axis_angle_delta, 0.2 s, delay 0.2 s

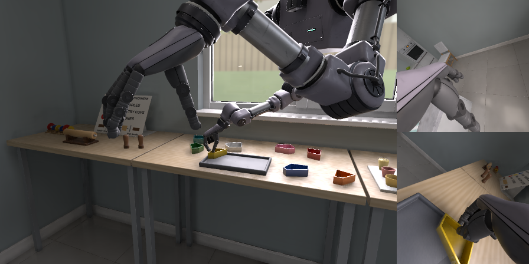R 279 -387 40, -3 3 -100, 86 -50 -4, 0, tips 15 40 124, 21 54 125, 5 52 125, -12 43 56, -28 41 51. L 593 425 352, 0 0 -100, -100 0 0, 96, tips 15 12 123, 26 -105 124, 5 -106 125, -16 -106 122, -40 -102 103. Base. Camera 614 804 429, -21 -95 -23, -98 22 -1

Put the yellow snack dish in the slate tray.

right position: 0.1 -0.2 0.0; rotation: -0.04 -0.03 1.00 0.9; thumb: 0.3 2.3 -1.1; index: -0.1 -1.2 -0.5; middle: 0.0 -1.0 -0.5; ring: 0.0 -0.1 0.1; little: 0.0 0.0 0.0
left position: 0.0 0.0 0.0
base: 0.0 0.0 0.0
